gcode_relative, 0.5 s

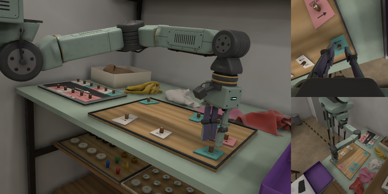R 628 -384 59, 0 0 -100, -21 -98 0, 31. Base. Camera 97 -746 319, 60 76 -26, 80 -59 9

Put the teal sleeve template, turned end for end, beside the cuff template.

G91 G1 X-0.5 Y0.5 Z-19.5 A0.0 B0.0 C0.0 S7.8
